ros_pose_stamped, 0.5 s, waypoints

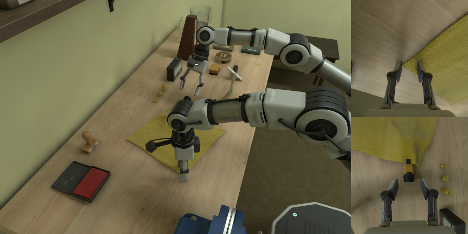R 749 -94 67, 16 37 -91, 99 -3 17, 55. L 645 259 19, 0 0 -100, 46 -89 0, 37. Camera 460 754 687, 29 -70 -65, -93 -37 -2
right_pose: {position: {x: 0.7494, y: -0.0937, z: 0.0670}, orientation: {x: -0.690, y: -0.694, z: -0.194, w: 0.074}}
right_gripper: {position: 0.0552}
left_pose: {position: {x: 0.6449, y: 0.2589, z: 0.0185}, orientation: {x: -0.972, y: -0.236, z: -0.001, w: 0.002}}
left_gripper: {position: 0.0366}

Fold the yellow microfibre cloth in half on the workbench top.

right_pose: {position: {x: 0.7497, y: -0.0936, z: 0.0669}, orientation: {x: -0.690, y: -0.694, z: -0.194, w: 0.074}}
left_pose: {position: {x: 0.6488, y: 0.2515, z: 0.0168}, orientation: {x: -0.972, y: -0.236, z: 0.000, w: 0.001}}
left_gripper: {position: 0.0171}
